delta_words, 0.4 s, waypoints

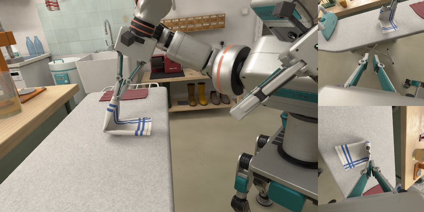R -136 190 553, -47 88 0, -88 -47 0, 2. L 147 183 362, -72 69 5, 34 29 89, 17. Camera 1176, -4 40 91, 100 10 0

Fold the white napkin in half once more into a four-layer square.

R right 56 down 33 away 6 tipaway 1 cw 8 tipleft 12 close 2 L down 1
